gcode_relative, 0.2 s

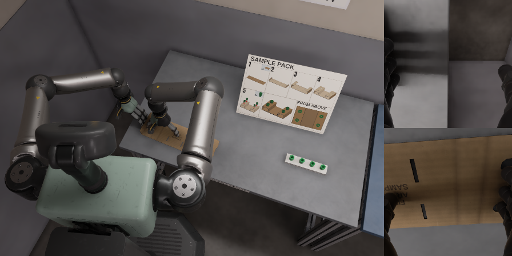R 503 -50 18, 0 1 -100, 32 95 1, 121, tips 0 -71 144, 23 67 146, 0 68 146, -23 69 146. L 561 117 34, 0 1 -100, 33 94 1, 123, tips 0 72 145, 23 -69 147, 0 -69 147, -23 -69 146. Base. Camera -191 -325 1348, 47 9 -88, 10 -99 -5

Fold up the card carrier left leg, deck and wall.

T1 G91 G1 X-0.1 Y0.8 Z-0.7 A-1.7 B0.3 C0.0 S101.8
T1 M100 (thumb) 0.0 1.2 0.2
T1 M100 (middle) 0.0 -1.0 -0.2
T1 M100 (ring) 0.0 -1.0 -0.4
T2 G91 G1 X-1.4 Y-3.1 Z-0.3 A0.0 B0.0 C0.0 S124.3
T2 M100 (ring) 0.0 -1.1 0.2
